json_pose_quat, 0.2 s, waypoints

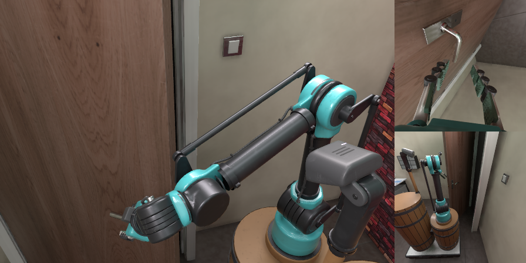R 187 523 1092, 61 24 -75, -74 51 -44, 52. Camera -393 511 1842, 75 -22 -62, -27 -96 1
{"arm": {"position": [0.187, 0.523, 1.092], "rotation": [0.345, -0.490, 0.798, -0.063], "gripper": 0.052}}

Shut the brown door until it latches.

{"arm": {"position": [0.234, 0.541, 1.042], "rotation": [0.346, -0.490, 0.798, -0.062]}}
